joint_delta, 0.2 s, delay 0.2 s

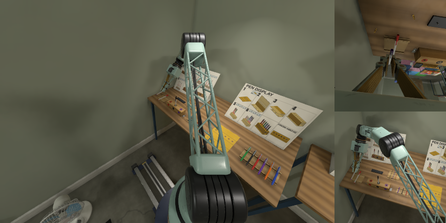R joints 39 62 57 31 89 43, 830 -431 98, 2 65 -76, -100 1 -1, 8. Torso joints 7. Camera 45 157 684, 58 -47 -67, -63 -78 0

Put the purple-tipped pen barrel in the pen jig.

R473379658409357516492
